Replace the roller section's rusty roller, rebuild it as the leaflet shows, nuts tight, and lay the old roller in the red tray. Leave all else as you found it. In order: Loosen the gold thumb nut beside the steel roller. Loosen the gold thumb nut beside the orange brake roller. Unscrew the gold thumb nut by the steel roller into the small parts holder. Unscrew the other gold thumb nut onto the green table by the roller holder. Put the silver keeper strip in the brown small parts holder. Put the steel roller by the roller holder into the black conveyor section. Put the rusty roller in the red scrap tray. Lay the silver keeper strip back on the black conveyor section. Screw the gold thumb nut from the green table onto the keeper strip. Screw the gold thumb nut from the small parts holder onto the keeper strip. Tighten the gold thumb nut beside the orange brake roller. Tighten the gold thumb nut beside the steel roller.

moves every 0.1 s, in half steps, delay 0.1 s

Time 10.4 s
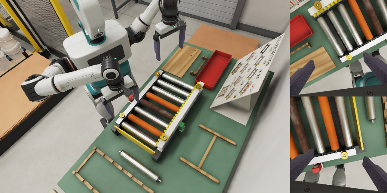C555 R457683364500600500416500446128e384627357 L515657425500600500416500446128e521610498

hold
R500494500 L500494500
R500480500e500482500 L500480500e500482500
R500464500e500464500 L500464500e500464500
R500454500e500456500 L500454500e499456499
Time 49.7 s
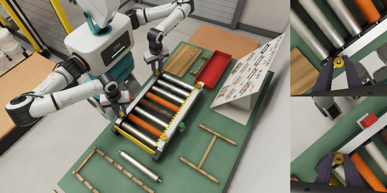C555 R450702365500600500598500522026e385622329 L498702432500600500414500448026e542636494

R500500500500392500500 L500500500500390500500
R500500500500392500500 L500500500500390500500e494480500
R500500500500392500500 L500500500500392500500
R500500500500390500500e500508497 L500500500500392500500
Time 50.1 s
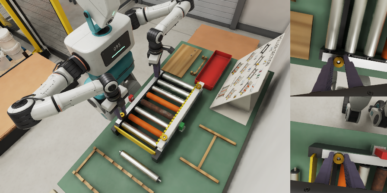C555 R450702365500600500550500587026e385625328 L498702432500600500481500402026e541633494

R500500500500390500500 L500500500501392501500
R500500500500392500500 L500500500501392501500e494478503
R500500500500392500500 L500500500500390500500
R500500500500392500500e500508497 L500500500500390500500
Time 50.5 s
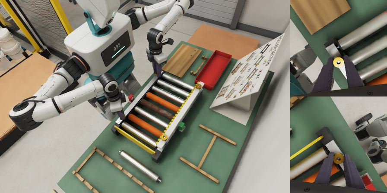C555 R450702365500600500468500595026e386627327 L498702432500600500560500420026e540629494

R500500500500392500500 L500500500500392500500
R500500500500390500500 L500500500500392500500
R499500501500390500500e503506497 L500500500500392500500e492478503
R499500501500392500500 L500498500500392500500
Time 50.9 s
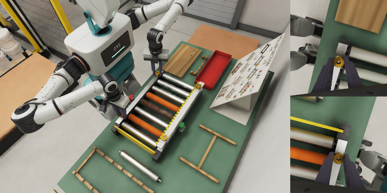C555 R450702365500600500408500540026e386630326 L498702432500600500600500492026e538625495

R499498501500392500500 L500498500500390500500
R499498501500390500500e503506497 L500498500500390500500e489476503
R499498501500390500500 L500498500500392500500
R499498501500392500500 L500496500500392500500
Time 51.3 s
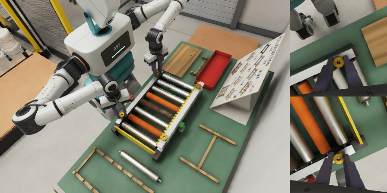C555 R450702365500600500409500458026e386631326 L498702432500600500573500569026e536620495

R499496501500392500500e503504500 L500496500500392500500e487474502
R499496501500392500500 L499498501500392500500
R500498500500392500500 L499498501500392500500
R500500500500392500500e504506498 L500498500500392500500e483470500
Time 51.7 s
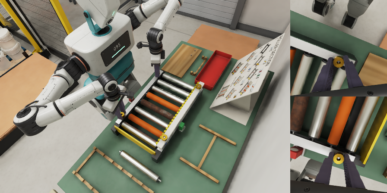C555 R450702365500600500470500405026e386633325 L498702432500600500498500600026e534614495

R500498500500392500500 L500498500500390500500
R500498500500416500500 L500498500500416500500
R500500500500460500500 L500500500500462500500
L500500500
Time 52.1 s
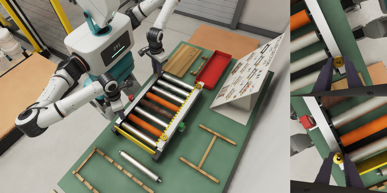C555 R450702365500600501537501407026e386635325 L498702432500600500435500576026e530608495

hold
L500498500500500500500
R500488500 L500488500
R500466500 L500470500
R486462486500512500500 L513466507500510500500
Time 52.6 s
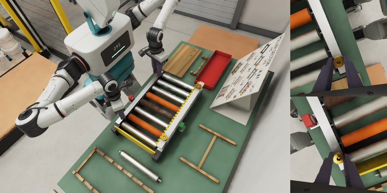C555 R450701365500600500538500408026e386635325 L498701432500600500434500575026e530608495

R461478463500534500500e439508508 L536478518500530500500
R442494442500552500500e410526513 L557490527500548500500
R431498431499560501500e401538519 L576496537500564500500
R432500432499558501500 L586498541501570499500
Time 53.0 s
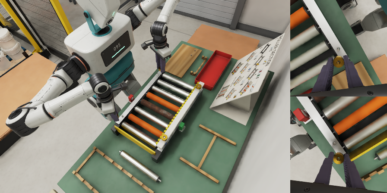C555 R442695358501600501516501401026e374637327 L505695436499600499452500588026e532611505

R441502440499552501500 L586500541501570499500
R449514449500544503500 L574502535501562499500
R459536458497536503500 L560504527500550497500e498522534
R474558472499524501500 L547516520500538497500
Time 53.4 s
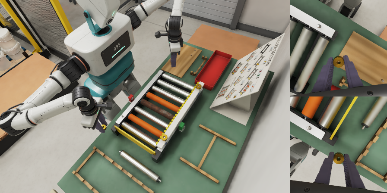C555 R429696344501600501476501403026e356646332 L523695444499600500501500600026e534622519

R488576486499510501500 L539534518501532499500
R498578496 L526556514501522499500
R500566500 L511572505499510499500
R499548501 L503570500
